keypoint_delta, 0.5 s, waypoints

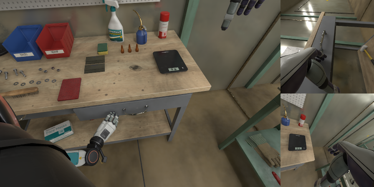R 240 152 394, 0 100 0, 58 0 81, 93, tips 15 -10 122, 21 103 119, 4 105 123, -13 105 119, -28 101 98. L -172 707 380, -20 58 79, -75 44 -50, 93, tips 15 10 122, 21 -104 119, 4 -105 123, -13 -106 120, -28 -102 98. Camera 1457, 0 77 64, 100 0 0

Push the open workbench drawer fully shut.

R500500500 L494502550496496500493494503t500500500i500500500m500500500r496498499l500501500
